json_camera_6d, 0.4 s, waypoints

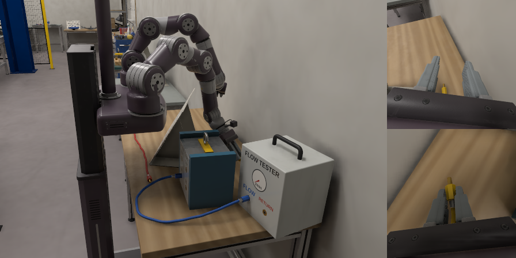R 200 123 1376, 52 84 -13, -61 27 -74, 17. L 124 -192 1658, 6 21 98, 97 23 -11, 42. Base. Camera 674, 2 -93 -37
{"right": {"position": [0.200, 0.123, 1.376], "rotation": [0.594, -0.466, -0.655, -0.612, 0.266, -0.745], "gripper": 0.017}, "left": {"position": [0.124, -0.192, 1.658], "rotation": [0.245, -0.951, 0.188, 0.967, 0.227, -0.112], "gripper": 0.042}, "base": [0.000, 0.000, 0.000]}

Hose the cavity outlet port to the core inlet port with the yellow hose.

{"right": {"position": [0.195, 0.120, 1.375], "rotation": [0.710, -0.536, -0.457, -0.318, 0.335, -0.887], "gripper": 0.000}, "left": {"position": [0.123, -0.085, 1.692], "rotation": [0.013, -0.975, 0.223, 0.994, 0.037, 0.104], "gripper": 0.042}, "base": [0.000, 0.000, 0.000]}
